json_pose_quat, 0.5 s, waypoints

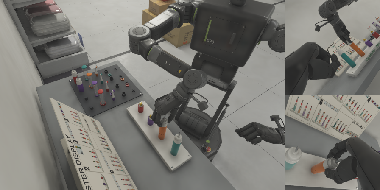R 505 -20 134, 0 1 -100, 79 -61 -1, 22, tips 15 27 124, 24 64 125, 7 64 125, -10 43 56, -22 42 51. L 388 250 118, 55 -57 -61, -25 58 -77, 0, tips 35 -65 102, 21 -42 64, 6 -40 64, -10 -38 59, -22 -37 55. Base. Camera 916 159 741, -57 -40 -72, -59 80 2
{"right": {"position": [0.505, -0.020, 0.134], "rotation": [0.004, -0.897, -0.442, -0.002], "gripper": 0.022, "thumb": [0.015, 0.027, 0.124], "index": [0.024, 0.064, 0.125], "middle": [0.007, 0.064, 0.125], "ring": [-0.010, 0.043, 0.056], "little": [-0.022, 0.042, 0.051]}, "left": {"position": [0.388, 0.250, 0.118], "rotation": [0.212, -0.238, 0.864, -0.389], "gripper": 0.000, "thumb": [0.035, -0.065, 0.102], "index": [0.021, -0.042, 0.064], "middle": [0.006, -0.040, 0.064], "ring": [-0.010, -0.038, 0.059], "little": [-0.022, -0.037, 0.055]}, "base": [0.000, 0.000, 0.000]}

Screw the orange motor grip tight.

{"right": {"position": [0.506, -0.021, 0.135], "rotation": [-0.002, -0.947, -0.320, 0.001], "gripper": 0.008, "thumb": [0.016, 0.042, 0.120], "index": [0.023, 0.057, 0.123], "middle": [0.006, 0.056, 0.123], "ring": [-0.010, 0.044, 0.055]}, "left": {"position": [0.388, 0.250, 0.117], "thumb": [0.035, -0.065, 0.101]}}
